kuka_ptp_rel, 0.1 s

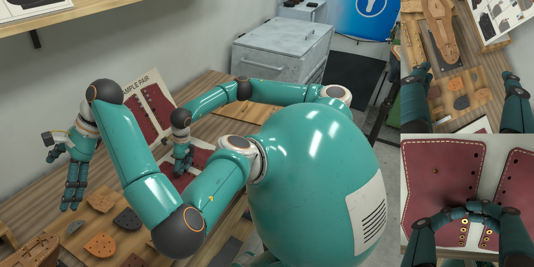R joints 119 2 -75 76 -92 89 -20, 351 217 845, 0 0 -100, 49 -87 0, 2, tips 0 -11 130, 12 6 130, -12 9 130. L joints 117 146 -62 119 -94 104 -5, 244 625 1129, 20 54 -82, 98 -7 19, 126, tips 0 75 145, 12 -74 147, -12 -74 147. Torso joints 391. Base. Camera -338 676 1611, 64 -50 -58, -62 -79 0

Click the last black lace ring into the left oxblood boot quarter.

R: PTP_REL {A1 0.17, A2 0.07, A3 0.16, A4 0.07, A5 0.14, A6 0.15, A7 0.04}
R: GRIP(0.1)
